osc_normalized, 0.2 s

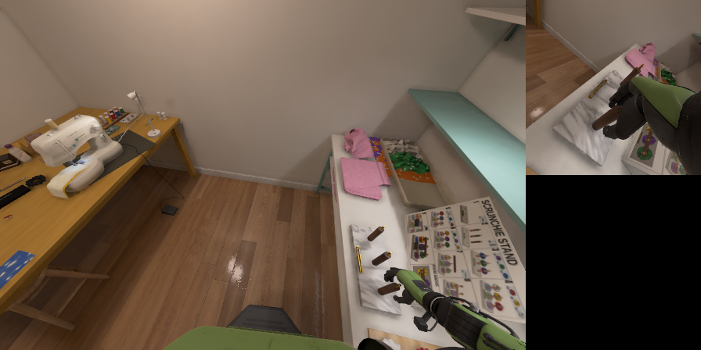R 282 -434 866, 0 0 -100, 100 4 0, 39, tips 15 20 124, 23 74 125, 7 73 125, -10 40 66. Base. Head 5 48. Camera 129 6 1581, 67 6 -74, 9 -100 0

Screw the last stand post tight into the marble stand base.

[0.000, 0.000, 0.000, 0.000, 0.000, 0.000, 0.19, 0.000, 0.000, 0.000, 0.000, 0.000, 0.000, 0.000, 0.000, 0.000, 0.000, 0.000, 0.000, 0.000, 0.000, 0.000, 0.000, 0.000]
